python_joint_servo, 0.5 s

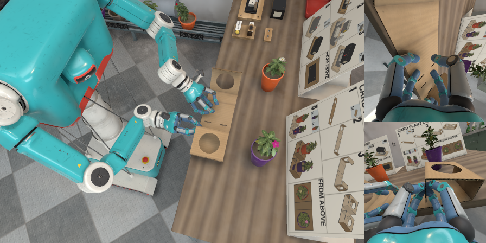R joints 45 21 -79 94 -45 -84 -111, 529 -63 52, 100 -1 0, 0 -50 -87, 0, tips 0 -6 122, 8 0 122, 0 8 123, -7 0 122. L joints 44 20 -53 98 6 -73 -78, 553 45 27, 75 -17 -64, 60 59 54, 36, tips 0 25 123, 24 0 123, 0 -24 123, -25 0 123. Torso joints 430. Base. Camera 647 -459 883, -19 43 -88, 96 26 -8
right.servo_j([0.787, 0.365, -1.379, 1.649, -0.792, -1.463, -1.933])
right.gripper.move(0.000)
right.move_thumb(0.000, -0.006, 0.122)
right.move_index(0.008, 0.000, 0.122)
right.move_middle(0.000, 0.008, 0.123)
right.move_ring(-0.007, 0.000, 0.122)
left.servo_j([0.772, 0.353, -0.924, 1.706, 0.106, -1.277, -1.361])
left.gripper.move(0.036)
left.move_thumb(0.000, 0.025, 0.123)
left.move_index(0.024, 0.000, 0.123)
left.move_middle(0.000, -0.024, 0.123)
left.move_ring(-0.025, 0.000, 0.123)
torso.move(0.430)
base.move(0.000, 0.000, 0.000)

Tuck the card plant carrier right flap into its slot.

right.servo_j([0.806, 0.339, -1.428, 1.588, -0.787, -1.465, -2.039])
right.move_thumb(-0.003, 0.023, 0.097)
right.move_index(-0.026, -0.003, 0.087)
right.move_middle(-0.006, -0.029, 0.088)
right.move_ring(0.033, -0.002, 0.075)
left.servo_j([0.767, 0.353, -0.928, 1.698, 0.101, -1.270, -1.358])
left.gripper.move(0.044)
left.move_thumb(0.000, 0.026, 0.123)
left.move_index(0.033, 0.000, 0.126)
left.move_middle(0.000, -0.033, 0.125)
